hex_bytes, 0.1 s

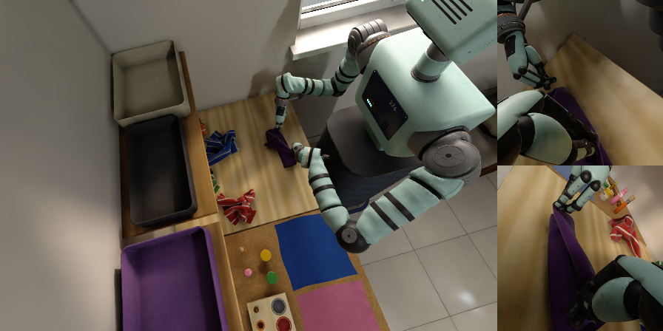R 88 908 592, 0 100 0, -30 0 -95, 0, tips 11 59 93, 16 36 100, 4 32 100. L 154 904 433, 0 100 0, 32 0 -95, 0, tips 12 -35 104, 19 -43 106, 3 -39 105. Base. Camera 955, -6 92 40, 100 7 0

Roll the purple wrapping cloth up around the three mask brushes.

8077F7805800800800FFF7F27F380480080080080080080080A802806800800800FFF800800800800800800800800800800800800
